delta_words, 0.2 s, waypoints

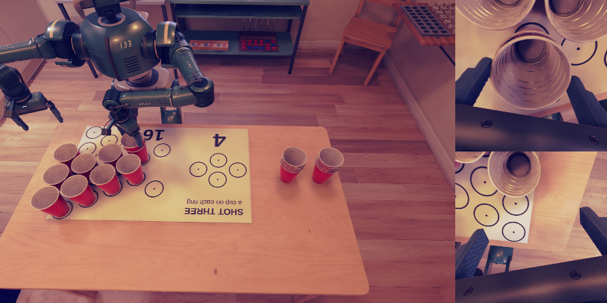R -683 724 649, 0 100 0, -94 0 -33, 110. L -383 822 654, 0 100 0, -81 0 59, 90. Base. Camera 975, 1 81 58, 100 -1 0

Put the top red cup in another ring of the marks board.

R up 1 tipaway 0 L up 60 close 1 B500500500
